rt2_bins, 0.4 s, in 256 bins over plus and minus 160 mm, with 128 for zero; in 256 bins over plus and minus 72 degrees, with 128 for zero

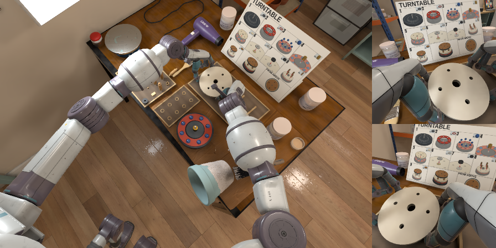R 1001 -91 783, 13 40 -91, 95 -33 0, 51, tips 19 10 153, 20 107 155, 9 56 79. L 1047 46 784, -14 -40 -91, -95 32 0, 51, tips 18 -9 154, 20 -106 155, 9 -55 79. Base. Camera 481 -184 1695, 29 18 -94, 51 -86 -1

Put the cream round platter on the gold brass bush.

0 128 128 128 128 128 128 189 128 131 127 128 126 128 128 128 128 128 127 128 128 128 128 179 128 128 128 128 128 128 128 128 128 128 128 128
